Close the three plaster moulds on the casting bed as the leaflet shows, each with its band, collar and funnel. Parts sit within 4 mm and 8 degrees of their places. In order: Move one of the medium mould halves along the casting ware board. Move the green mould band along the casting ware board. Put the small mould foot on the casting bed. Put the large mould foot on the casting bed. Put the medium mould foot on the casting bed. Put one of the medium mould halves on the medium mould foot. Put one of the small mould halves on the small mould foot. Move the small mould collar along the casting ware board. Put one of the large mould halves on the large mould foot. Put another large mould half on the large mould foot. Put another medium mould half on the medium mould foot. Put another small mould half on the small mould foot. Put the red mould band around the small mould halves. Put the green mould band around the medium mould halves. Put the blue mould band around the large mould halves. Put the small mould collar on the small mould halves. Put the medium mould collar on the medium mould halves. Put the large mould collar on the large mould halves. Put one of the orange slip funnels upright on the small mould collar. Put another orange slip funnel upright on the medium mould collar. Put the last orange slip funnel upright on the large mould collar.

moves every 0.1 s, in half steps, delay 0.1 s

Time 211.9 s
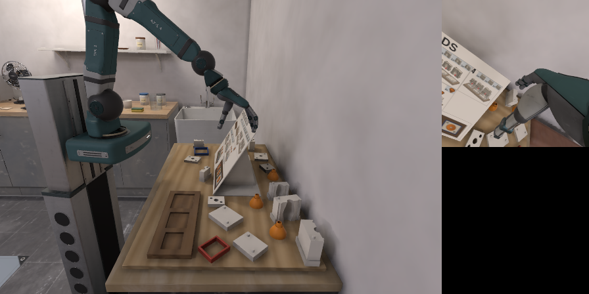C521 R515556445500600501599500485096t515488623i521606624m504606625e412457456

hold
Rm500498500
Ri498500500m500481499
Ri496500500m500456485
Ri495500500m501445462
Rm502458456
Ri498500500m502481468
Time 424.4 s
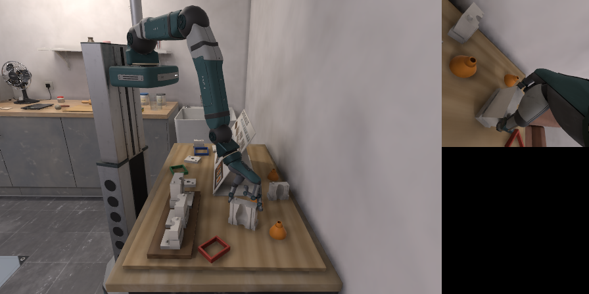C521 R522609408488596475590500457058t515497624i515597626m507544566e478476454

R497498494519530488500t501507501
R499498496519532488500m500500501
R499498496517532486500
R497500494516532485500
R496500496516532485500
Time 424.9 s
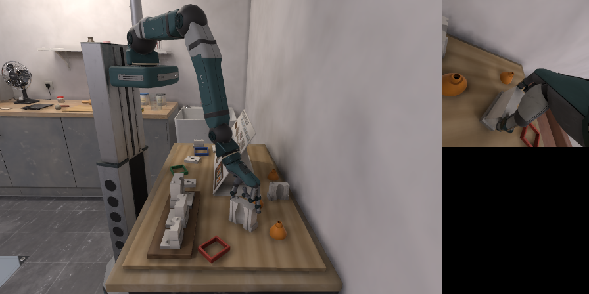C521 R522609408495600495574500433058t515497624i514597626m506544568e477475453

R494500497514532483500
R494500497514530483500
R494502497513530482500
R496502499512530480500
R494502500512530480500
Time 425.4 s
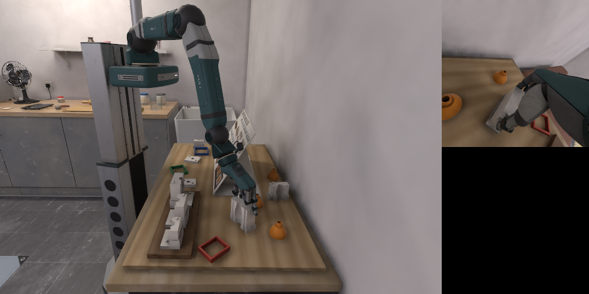C521 R522609408511599507552500415057t515498624i515597626m506544568e476476452

R494502500510530479500
R494502500507528479500
R494502500507524482500
R494502500506520483500
R497502500503516486500
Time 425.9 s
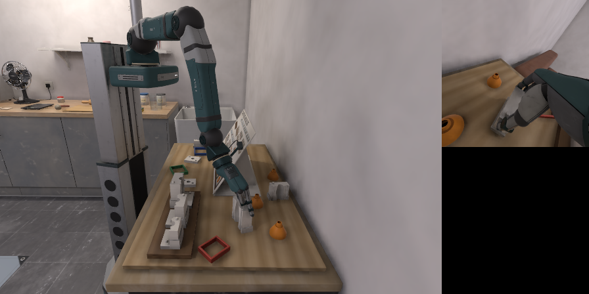C521 R521609408531594510529500404057t515498624i515597626m506544568e475477451

R497502500503512489500
R497502500502508493500
R497502500501506496500
hold
R500502500
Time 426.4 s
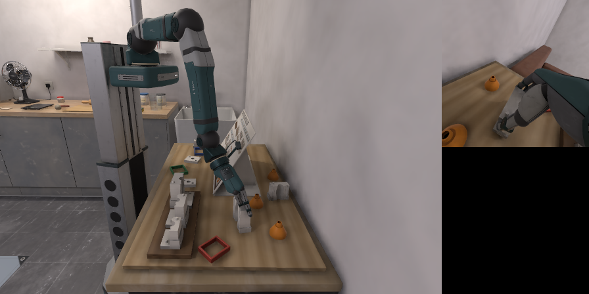C521 R521609408541591508520500402057t515498624i515597626m506544568e474478450

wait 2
Rt500513501i500496500
Rt501521501i501488502m500500499
Rt501526500i500482502m500500498
Rt501526500m500500497
Rm500500497
R501500501t501525500
R500486503m500501498
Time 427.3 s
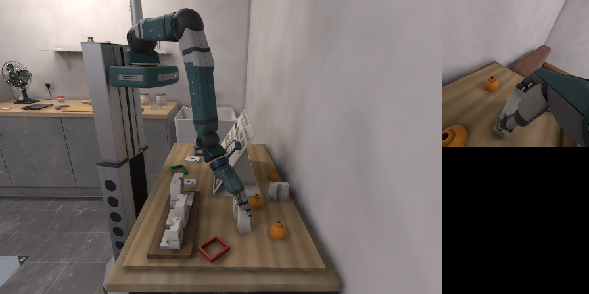C521 R521609407541591508519500402056t515498624i516595627m507544565e474478450

R497472503
R491462505
R477462514500502500500
R458468526
R438474537500504500500
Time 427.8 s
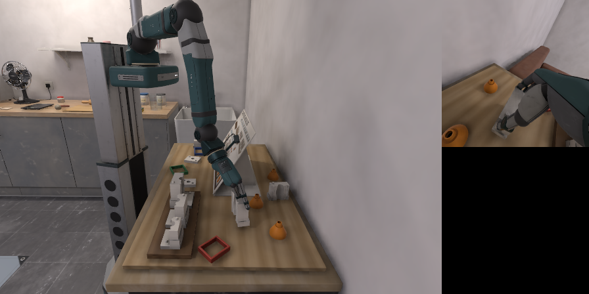C521 R518603409541591508519500402056t515498624i515595627m507545563e473471450

R423476547500506500500
R411474552499506501500i501485501
R408472555499508501500
R410472553499508501500
R417474549500508503500
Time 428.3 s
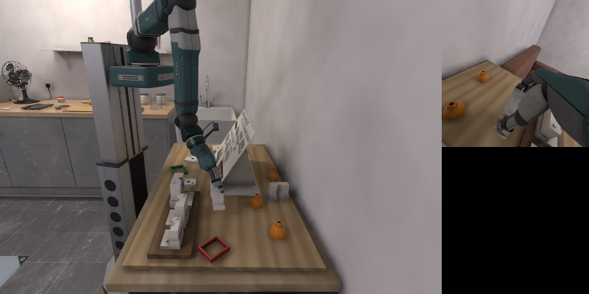C521 R498596421541591504513499401056t515498624i515595627m507545563e468461449

R424478545501508501500
R436482537500508500500
R449492530500506500500
R464508521501504501500
R479524512
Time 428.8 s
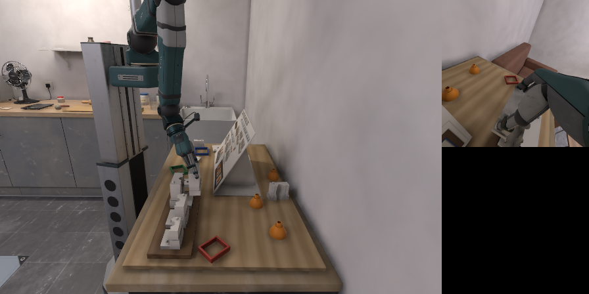C521 R480590432541591501506498400056t515498624i515595627m507545563e462458446

R489532505500502500500
R496530501
R500522500
R500514500
hold
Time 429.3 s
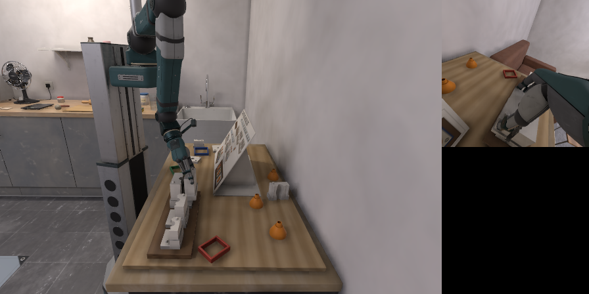C521 R477597433541591500504498400056t515498624i515595627m507545563e462465443

R500502500
R500500500t503526500i500486501
hold
hold
R489500500500502500500
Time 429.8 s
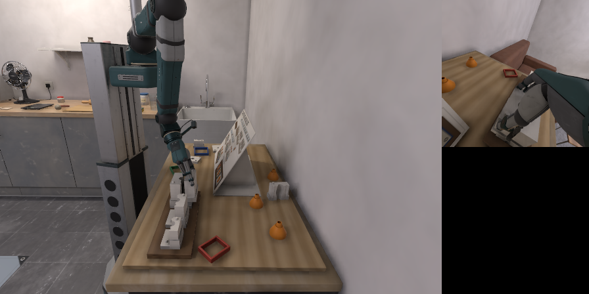C521 R477599433541591500505498400056t516498624i515595627m507545563e462467443

R479502498500506500500
R479504498500506500500t500526500
R486504497500504500500
R493506498
R497508500
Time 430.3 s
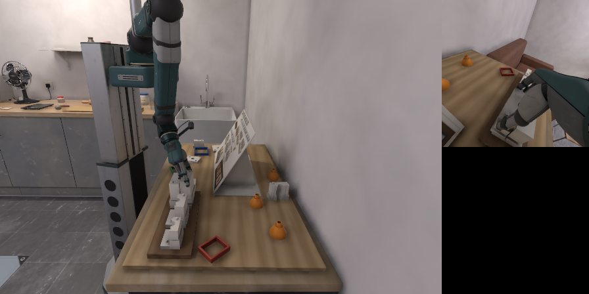C521 R473599433541591499501498400056t516498624i515595627m507545563e459468442

R499508501
R500508500
hold
hold
hold
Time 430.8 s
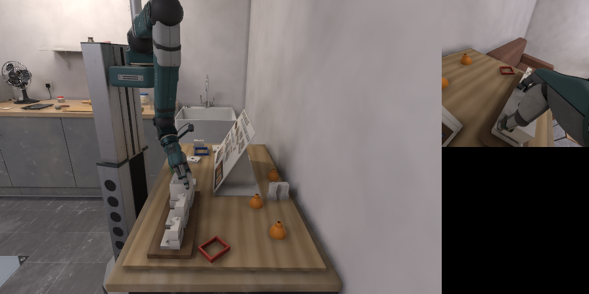C521 R473602433541591499501498400056t515499624i515595627m507545563e459470441

Rt501513501i500493501
R500496500t501500500i500501500
R500484500t500498500i500502500
R500472500
R501462499
R507460496t500496500i500501500m500500502
R520468486503498500500i500502499m500499505
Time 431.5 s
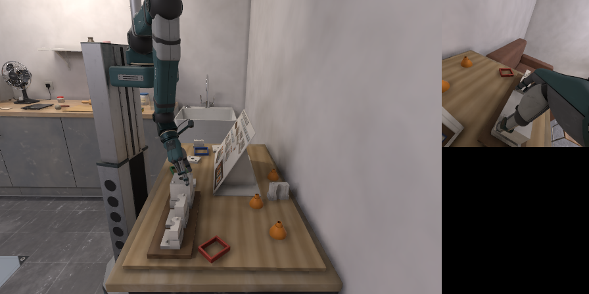C521 R473597433541591499501498400058t515496624i515595627m507545563e459465442

R536482477507496502500i500504499m500500506
R554496464511496503500i500504499m500500506
R569504456513494504500i500503499m500500506
R584508452515494505500m500499505
R594508454517494506500
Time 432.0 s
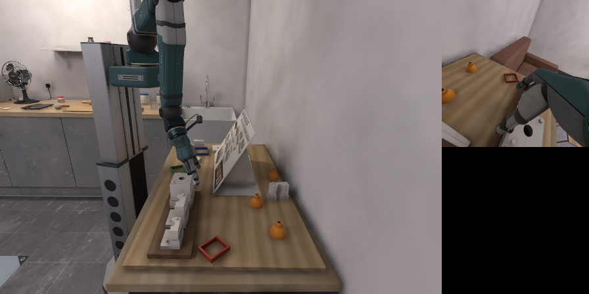C521 R484593426539592507504506400064t515492624i515600626m507544571e462456447

R601508461518492507500i500503499
R602510471520492509500
R605510482521492510500i500505499
R605510493520492512500
R605512508520490512500
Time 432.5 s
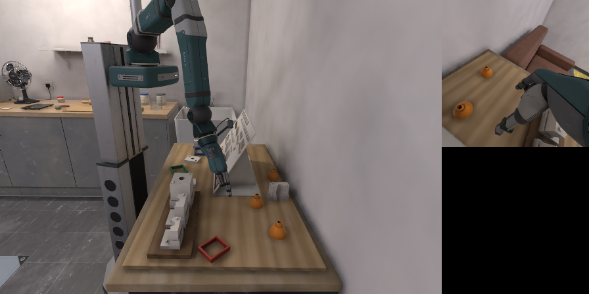C521 R510596417532591525510523403063t515492624i515597626m506543574e471458452

R603512520518490513500
R600512534517490512500
R595512547515490513500
R588512557515490513500
R584512564514488514500
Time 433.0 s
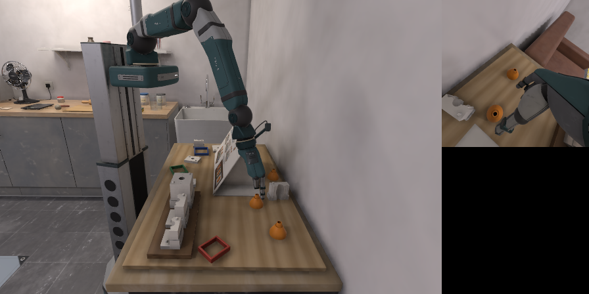C521 R536599424518589543515540410065t515492624i515601625m506543574e482468460

R574510565511488512500
R562508562510490510500
R550506555508492509500
R539506546504494507500
R528508534504496504500
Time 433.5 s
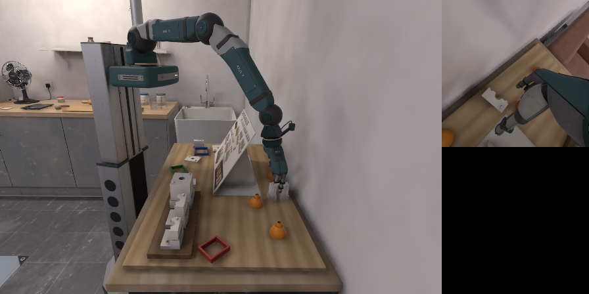C521 R554601440504585553518551416065t515492624i515601625m506543574e491479469

R518510524503496503500
R510512516
R505510509501498501500
hold
R501502501500500500500
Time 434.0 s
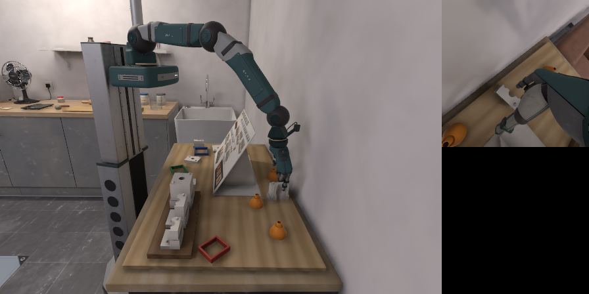C521 R558604446499584554519554418065t515492624i515601625m506543574e493484473

hold
hold
R501520499t500507500i500495500
R503540497t500513500i500489500
R501546499t500512500i500489500
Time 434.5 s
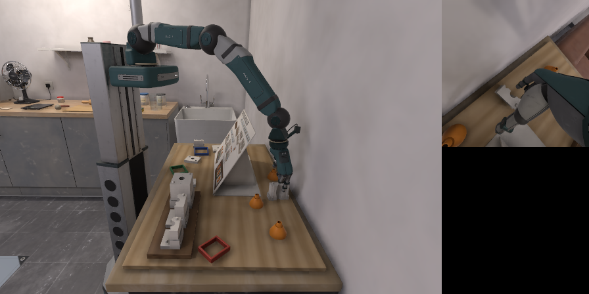C521 R558607446499584555519554418059t515496624i515597626m506543574e493486473

R501538499t500511500i500490500
R499526499t500513500i500489500
R499518499t500513500i500489500
Rt500511500i500489500
Rt501500500i500498500
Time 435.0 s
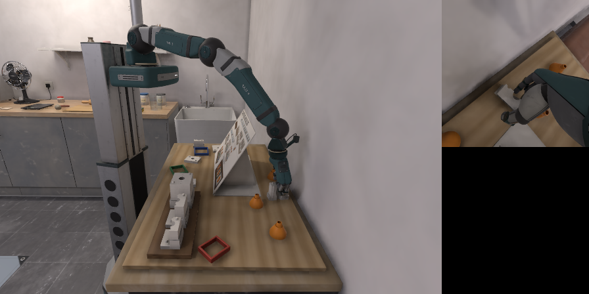C521 R558615446499584555518554418030t515516624i515579626m506543574e493496473

Rt501507499i501492499m500500498
R500500500t500502500i500496500m499500500
Rt500503500m500500501
Rt500503500i500495500m500500501
Rt500504500
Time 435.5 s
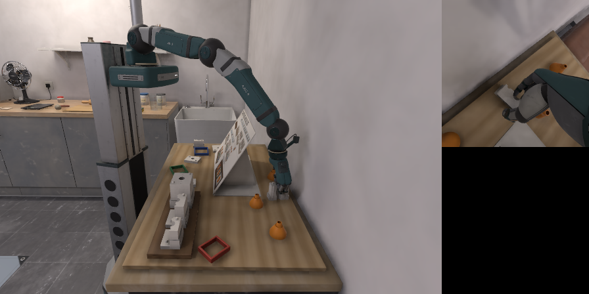C521 R559615446499584554519554418022t515520624i515572626m506543574e493497473

R500502500i500494500
Rt500504500i500495500
Rt500504500i500495500
Rt500504500i500495500
Rt500504500i500495500
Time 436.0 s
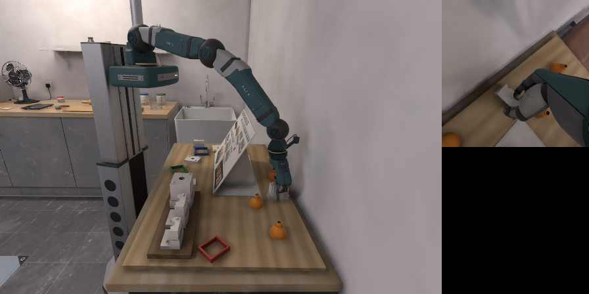C521 R559615446499584554519554418012t516526624i516564626m506543574e493497473

Rt499501500i500495500
Rt499499500i500494500
Ri500494500
Rt500507498i501494498
Rt501517496i502488495m500500497
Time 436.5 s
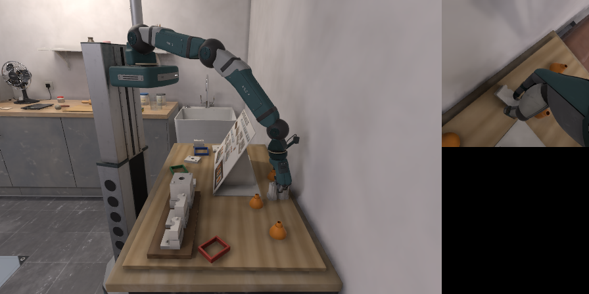C521 R559615446499584554519554418010t515526625i516558626m506543574e493497473

R501500501t502524493i503482492
Ri503482492m500500497
Ri503480492m500500497
Rm500500497
Rm500500497
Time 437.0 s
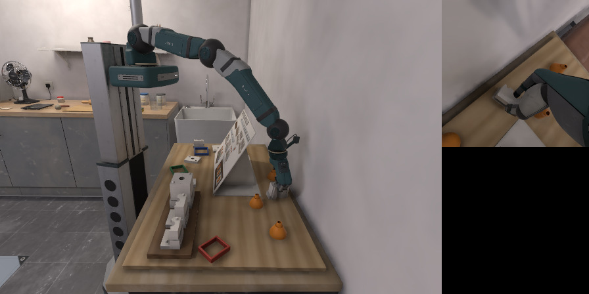C521 R559615446499584554519554418003t515531624i516556625m506544570e493497473

Rm500500497
hold
Rt503519494m500500497
hold
Rm500500497
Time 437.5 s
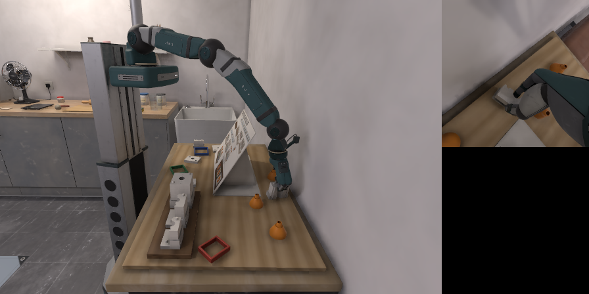C521 R559615446499584554519554418003t515531624i516556625m507544566e493497473

hold
hold
R499486501m500501498
R499468499
R496450493
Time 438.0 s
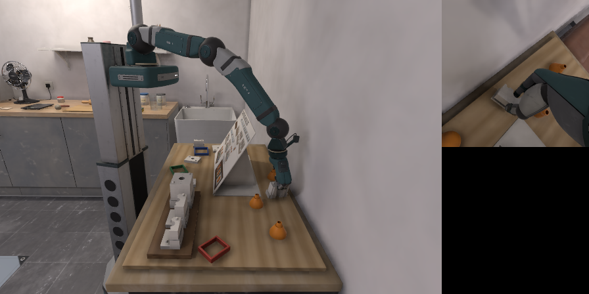C521 R559613446499584554519554418003t515532624i516557625m507545563e493496473

R485440484500502500500
R472436474500506500500
R463440461500510500500
R454456452501512501500
R447472445501514501500
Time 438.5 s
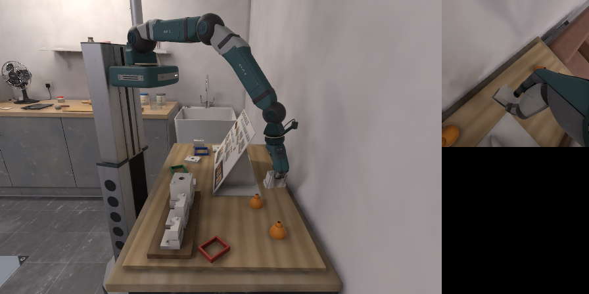C521 R552598439503584554514553416003t515532624i516557625m507545562e491478470

R435488435501516501500
R426498426500518500500
R424514424500520500500
R428524425500520500500
R429532429501520501500
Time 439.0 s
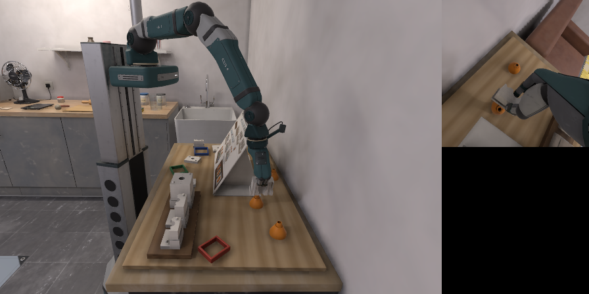C521 R535598422511584553500553415003t515532624i516557625m507545562e483472459

R435534435500518500500
R444530445500514500500
R453526454500512500500
R467522465499508499500
R476520478500506500500
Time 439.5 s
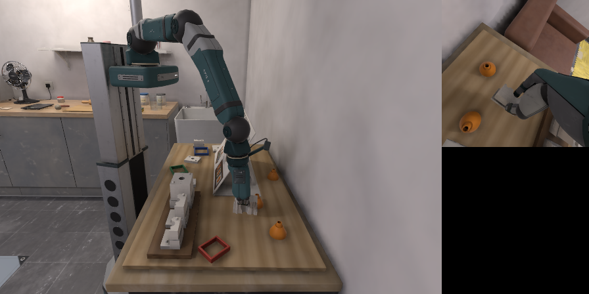C521 R521606407518584551488554416003t515533624i516557625m507545562e474479450

R488514487
R493510493500502500500
R497506497
hold
hold
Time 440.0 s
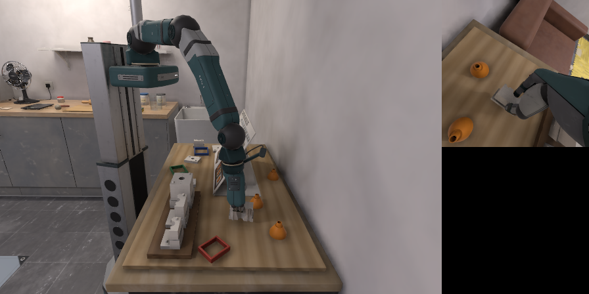C521 R518609404519584551487554417003t515533624i516557625m507545562e472483448

hold
R500502503496494499500t503514495i503484493
R499506504492486497500t503511497i502487495
R500506506487476496500t502510497i501489495
R501506507485472495500t502508498i501490496
R501504510483468494500t501507498i502491496
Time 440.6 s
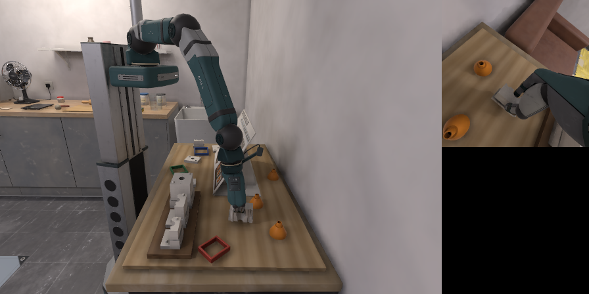C521 R518610405516587548499548412003t517532624i516557625m507545562e472482448

R501504513480466494500t501506498i502491497
R501504513480468494500i501492497
R501504510482470495500t500506499
R501504507484474498500t500505499
R501506507487480498500
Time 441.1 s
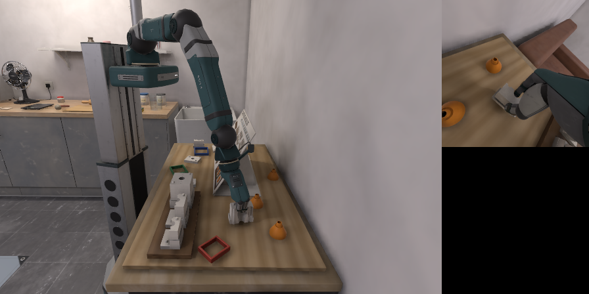C521 R518612407507593536526533409004t517532624i516557625m507545562e473479449

R501508507490486498500i501492498
R500510506493490498500
R500510503
R501510501
R500508500500500500500
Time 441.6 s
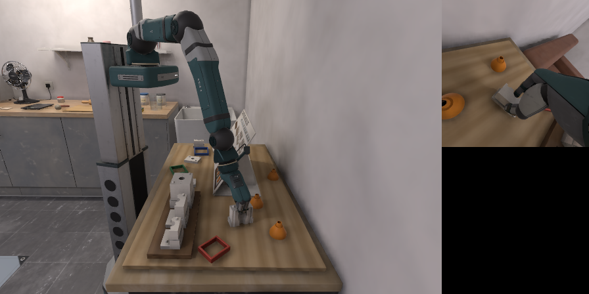C521 R518614408505595530536526410004t517532624i516557625m507545562e474480450

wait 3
Rt500503500i501496499
Rt500501500i500501500
Rt500498500i500502500
Rt500496500i499504500
Rt500489500i499513500m500500502
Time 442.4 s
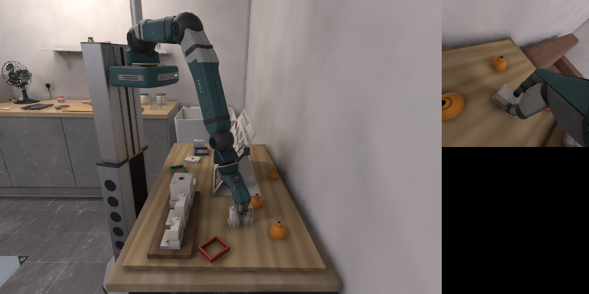C521 R518615408505595530536526410006t517530624i516558626m507545562e474481450

Rt499488500i499515500m500499507
Rt499494500i500511500m500499505
Rm500498508
Rm500500506
hold
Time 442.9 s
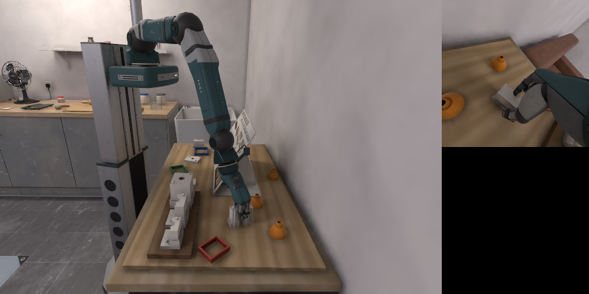C521 R518615408505595530536526410023t516520624i515573626m507543568e474481450

Rm500501503
hold
hold
R500498500
hold
hold
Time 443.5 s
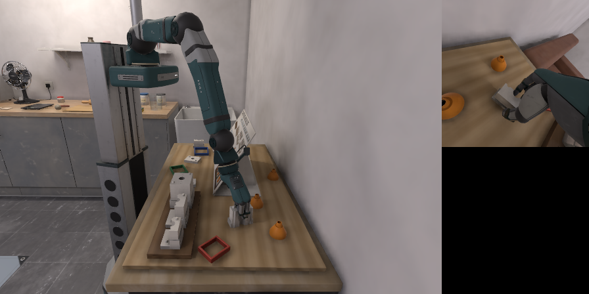C521 R518615408505595530536526410023t516520624i515573626m507544574e474481450

hold
R501484501t500498500i500502500
R501466501
R500450500
R499448501
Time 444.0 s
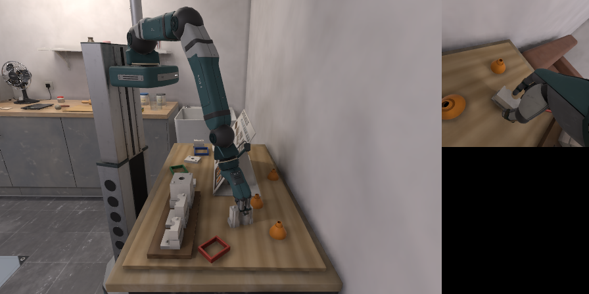C521 R518610408505595530536526410025t516519624i515575626m507544574e474477450

R500458500497502497500
R501474501495506491500
R504488501493512487500
R506496503490516481500
R506500503491520476500
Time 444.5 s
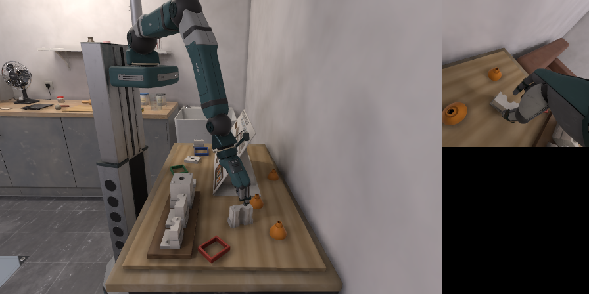C521 R519602408514596525532520407026t515519624i515575626m507544574e473469451

R504502504488520473500
R504502504489518472500
R504502504491518473500
R506502503492514477500
R504504504493510481500
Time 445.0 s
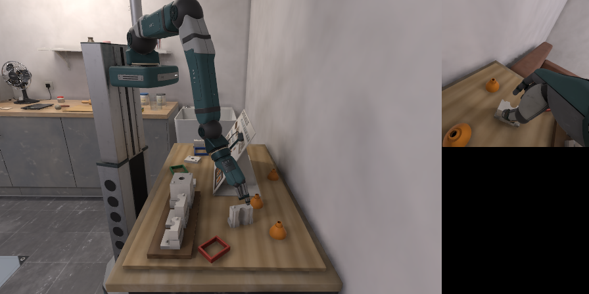C521 R521603409539591512518505402026t516518624i515575626m507544574e474470451

R503504503496508487500
R501506501497506489500
R501510501499504493500
R500512500499502496500
hold
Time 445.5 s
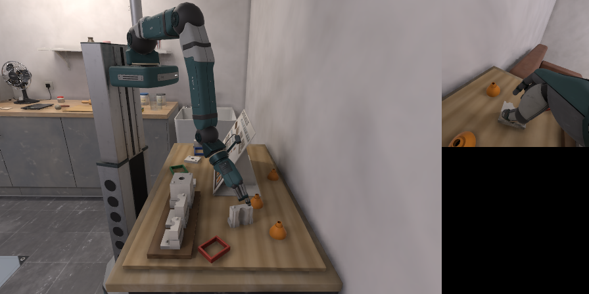C521 R522604409549587507513500401026t516518624i515575626m507544574e475475451

R500502500
hold
hold
R500514497500498503500
R500528497500496506500
R500532500
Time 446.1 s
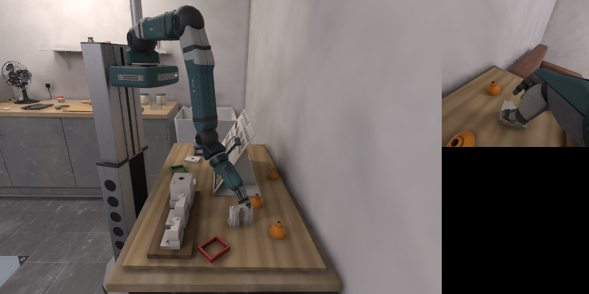C521 R522607409548588507514500401026t516518624i515575626m507544574e475477451

R500526500
R499520501
R499512499
hold
R500502500
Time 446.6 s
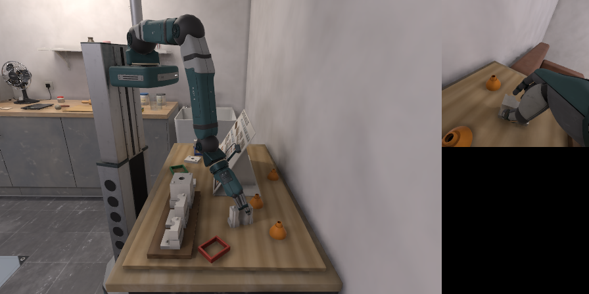C521 R522612409547588507515500401026t516518624i515575626m507544574e475482451

R500500500
hold
Rt500506500i500494500
R500502500
Ri500494500
R500502500t500504500i500494500
Rt500504500i500494500
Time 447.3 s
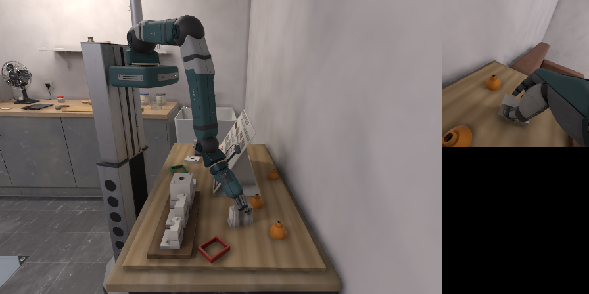C521 R522613409547588507515500401018t516524624i515570626m507544574e475483451

Ri500494500
Rt500501500i500499500
Rt500503499i501495498
Rt500508498i501491497m500500497
Rt500511497i501488496
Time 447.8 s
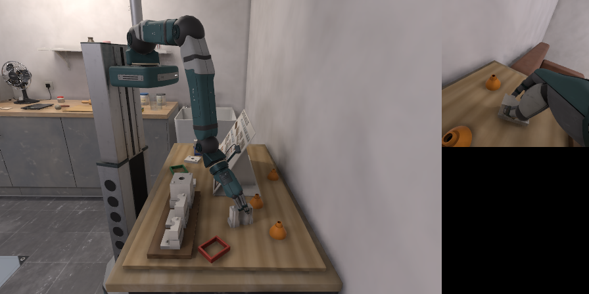C521 R522613409547588507515500401014t516526624i516565626m507544574e475483450

Ri501490497m500500497
R500500500499498501500t501510498m500500497
R500500500498494507500t501509498i501491498m500500497
R501500501497490511500t501508498m500500497
R503498503497484517500t500508498i501492498m500500497
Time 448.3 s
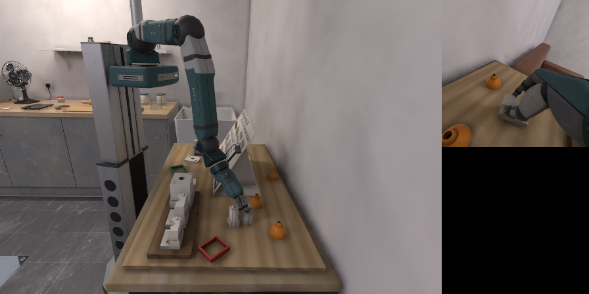C521 R522613409544590508518500402013t516526624i515565625m507544569e475483451

R504498504495478521500m500500497
R504498504494474523500m500500497
R504498504492472524500m500500497
R504498504491470522500m500500497
R503498506490470521500m500501498
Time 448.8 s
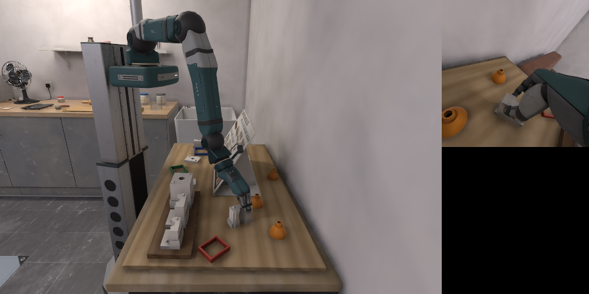C521 R522613410524597510538500408013t516527624i515565625m507544565e476480451

R501500504488470520500
R501500504488470520500
R501500507488470520500
R501500507488470517500
R500500506486470517500
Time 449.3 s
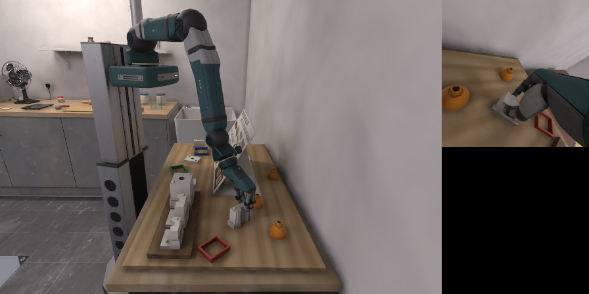C521 R522613411504600503562500422013t516527624i515565625m507545563e477478452

R500500506484470515500t498507498
R498500507484470515500
R498500507483470514500
R498500507483470514500
R498500507481470512500
